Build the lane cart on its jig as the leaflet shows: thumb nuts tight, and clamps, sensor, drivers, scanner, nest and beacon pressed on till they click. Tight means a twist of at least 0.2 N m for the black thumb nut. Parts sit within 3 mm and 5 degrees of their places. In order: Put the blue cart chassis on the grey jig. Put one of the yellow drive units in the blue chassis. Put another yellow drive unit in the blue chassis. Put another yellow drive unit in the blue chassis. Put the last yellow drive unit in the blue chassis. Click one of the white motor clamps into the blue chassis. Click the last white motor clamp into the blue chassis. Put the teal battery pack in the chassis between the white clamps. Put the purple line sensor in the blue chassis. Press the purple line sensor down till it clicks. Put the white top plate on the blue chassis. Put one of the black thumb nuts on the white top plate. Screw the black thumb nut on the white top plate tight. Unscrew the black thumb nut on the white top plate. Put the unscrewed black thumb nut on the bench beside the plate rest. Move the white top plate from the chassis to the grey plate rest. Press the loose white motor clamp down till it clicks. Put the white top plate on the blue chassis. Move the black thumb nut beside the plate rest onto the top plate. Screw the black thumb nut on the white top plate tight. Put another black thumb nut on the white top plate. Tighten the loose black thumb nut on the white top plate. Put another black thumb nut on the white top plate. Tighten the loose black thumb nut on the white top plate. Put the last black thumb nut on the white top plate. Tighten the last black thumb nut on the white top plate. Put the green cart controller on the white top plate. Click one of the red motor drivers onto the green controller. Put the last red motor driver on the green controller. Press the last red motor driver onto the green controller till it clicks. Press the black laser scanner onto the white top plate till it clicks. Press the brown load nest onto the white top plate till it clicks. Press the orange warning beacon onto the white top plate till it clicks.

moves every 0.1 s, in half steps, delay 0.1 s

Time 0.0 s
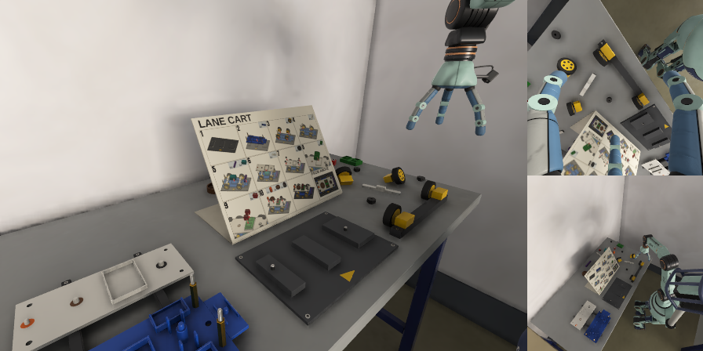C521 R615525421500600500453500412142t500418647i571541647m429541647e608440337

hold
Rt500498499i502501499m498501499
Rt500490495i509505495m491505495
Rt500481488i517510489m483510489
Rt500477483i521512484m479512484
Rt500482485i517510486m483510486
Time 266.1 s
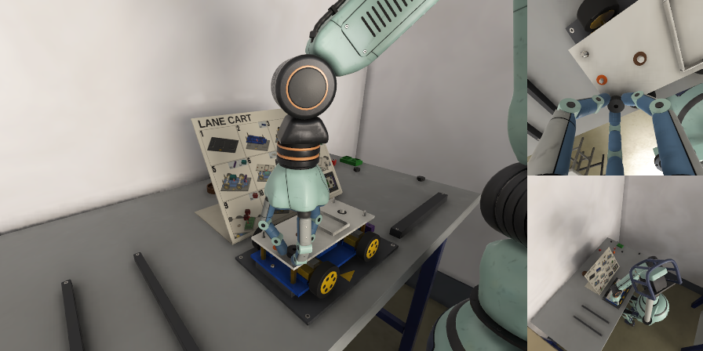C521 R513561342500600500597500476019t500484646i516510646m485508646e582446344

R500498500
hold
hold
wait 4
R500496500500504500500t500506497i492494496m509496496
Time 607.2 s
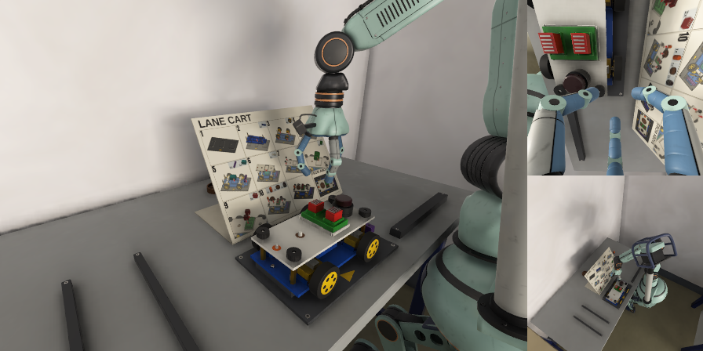C521 R533548399500600499480501598054t500465646i530518647m470518647e609445387

R468510555
R484514527
R494512509
R500508502
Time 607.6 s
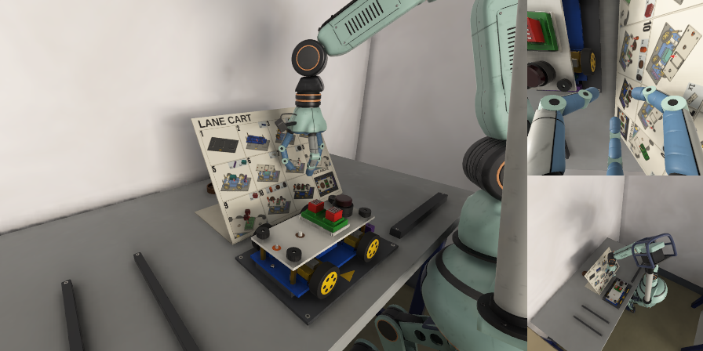C521 R527550412500600499479501598054t500465646i530518647m470518647e600447390

hold
R500500500
hold
B500501500
B500506500
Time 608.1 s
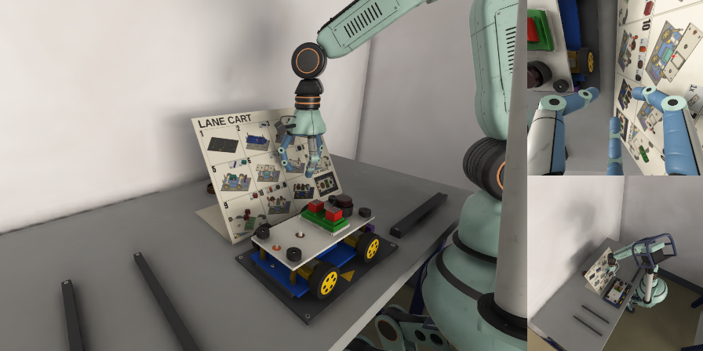C521 R526551412500600500479500598054t500465646i530518647m470518647e599447390

B500512500
B500519500
B499524500
B499529501
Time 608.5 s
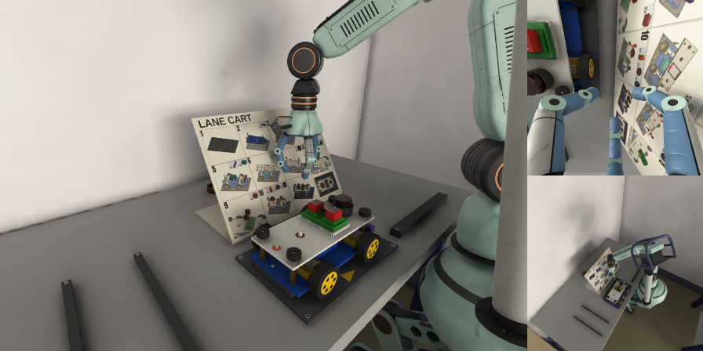C521 R523551409500600500479500598054t500465646i530518647m470518647e596447387

B500531501
B500534500
B500535500
B499534501
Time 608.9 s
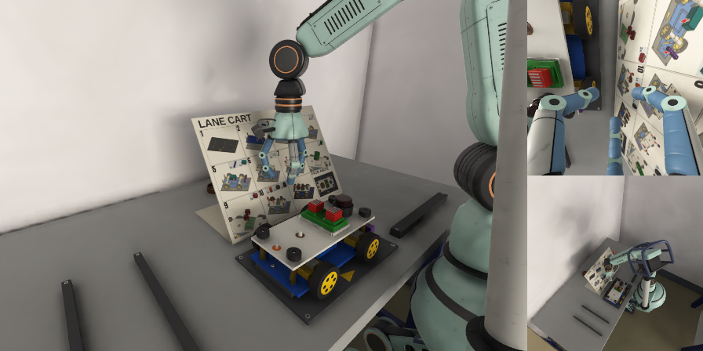C521 R513551400500600500479500598054t500465646i530518647m470518647e585447378

B499532501
B500528500
B500525500
B500520500
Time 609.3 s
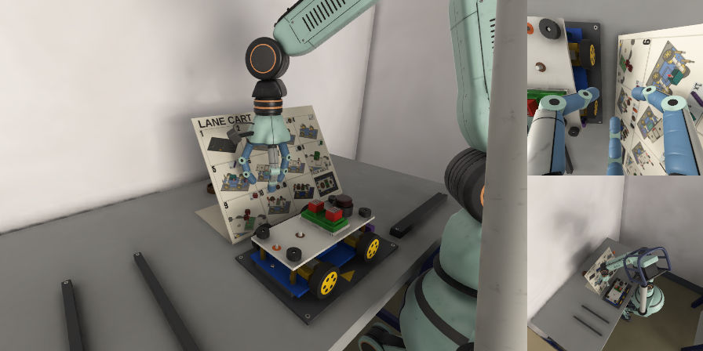C521 R502551390500600500479500598054t500465646i530518647m470518647e575447368

B500515500
B500509500
hold
hold
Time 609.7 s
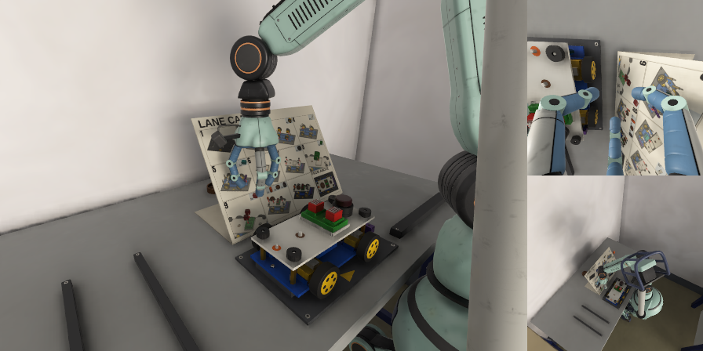C521 R496551386500600500479500598054t500465646i530518647m470518647e569447364

hold
hold
hold
R500474502t500490501i509505500m491505500
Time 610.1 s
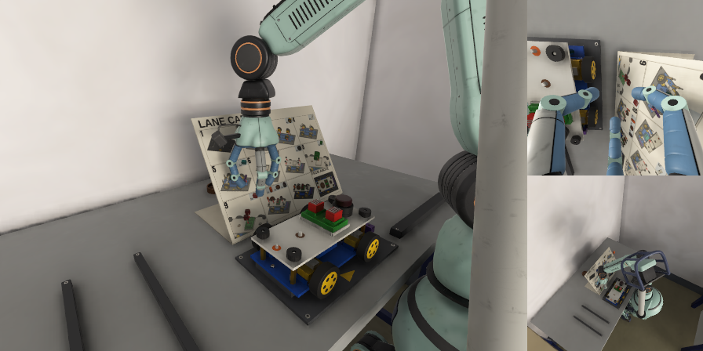C521 R497551386500600500479500598054t500465646i530518647m470518647e570447364

R499444506502498502500t500487501i511506500m489506500
R497416516503496505500t500489500
R494398529507494508500m495503500
R491398541508494510500
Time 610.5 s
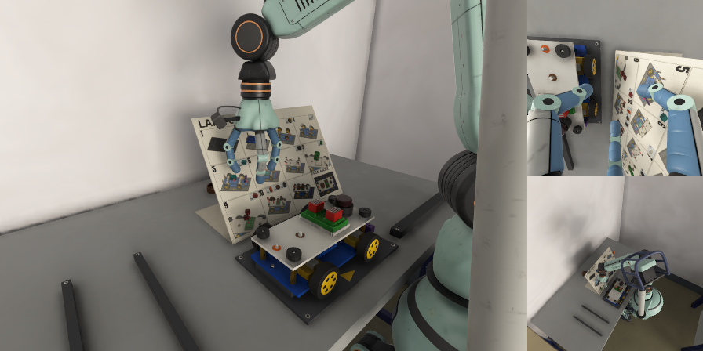C521 R496540387498600501477499597075t500454647i539523647m461523647e574446362

R491418545510494512500
R491438541510496512500
R493456535508498510500
R487452544510496510500
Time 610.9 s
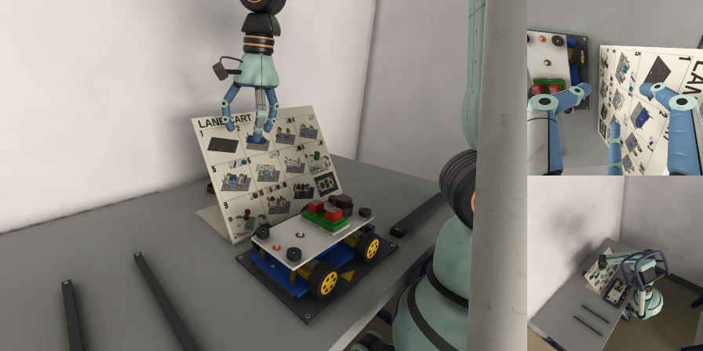C521 R494521397489599507474490596079t500452646i541524647m459524647e580445360

R481440561514494513500
R473432578515494515500
R463430590515492517500
R451442596514492513500
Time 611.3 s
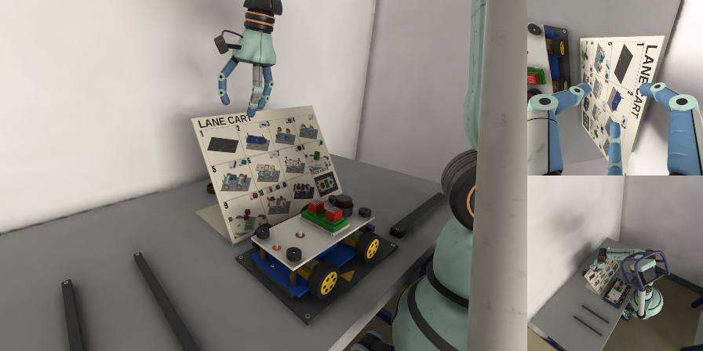C521 R490508410479597515471479594079t500452646i541524647m459524647e580445360

R445456597512494511500
R446472585511494506500
R452486565
R460498547504496501500
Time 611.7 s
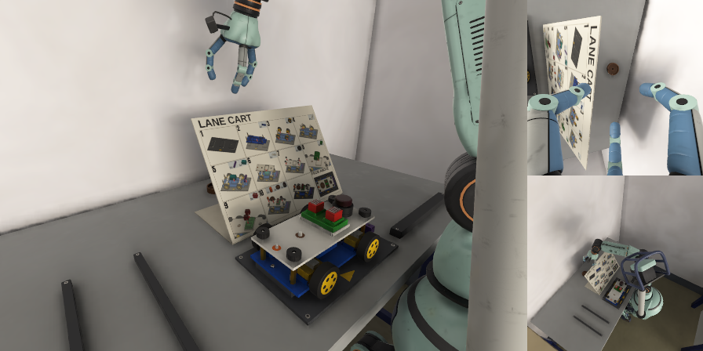C521 R477497431471593521468469590079t500452646i541524647m459524647e565449370

R462506543504496499500
R451520557501496494500
R438538571496494489500
R441574565490492481500
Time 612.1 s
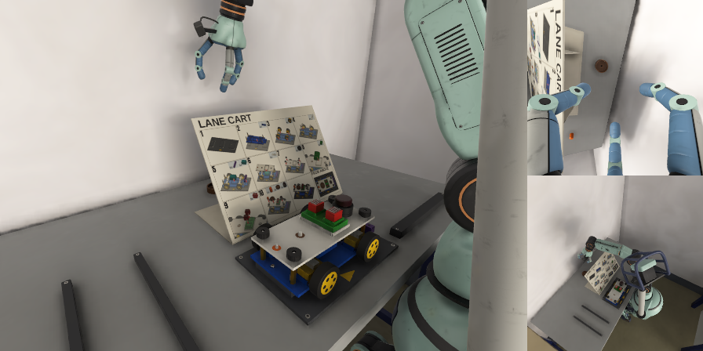C521 R470499441472594522465469588079t500452646i541524647m459524647e555455377

R460602545486490477500
R481616523483492474500
R492624509481494474500
R497628504484494478500
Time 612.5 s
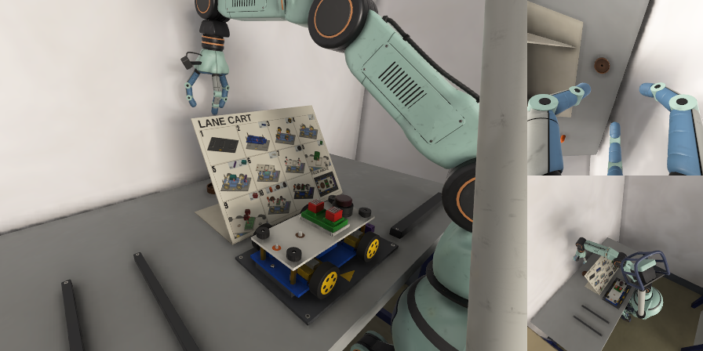C521 R461519451487599510455485588079t500452646i541524647m459524647e536475392

R500628500489494485500
R500626498493494492500
R500622500496494497500
R502606500
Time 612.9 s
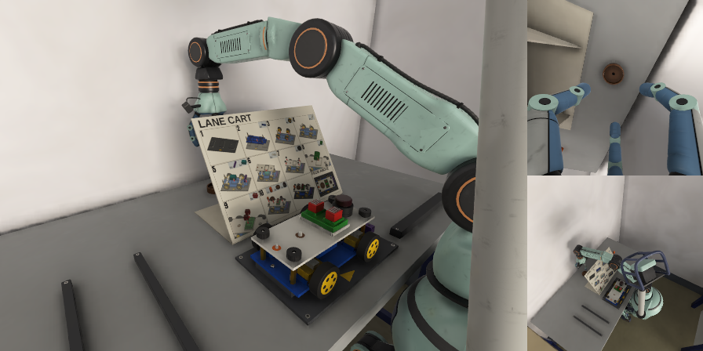C521 R461547451499600500450499587079t500452646i541524647m459524647e529485397

R502582500500496500500
R500556500
R500532500
R500512500
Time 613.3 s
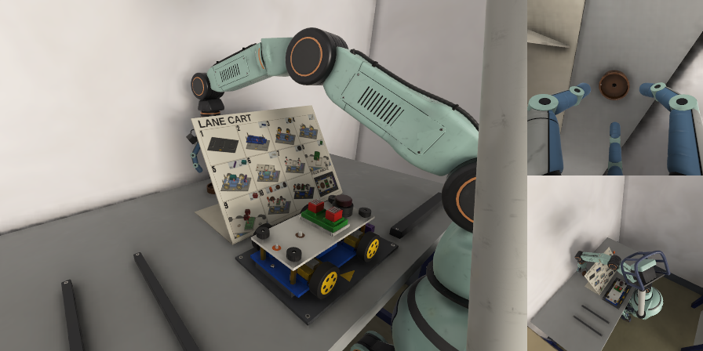C521 R461567451500600500448500585079t500452646i541524647m459524647e528488399

hold
hold
R500500500
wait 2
R500520498
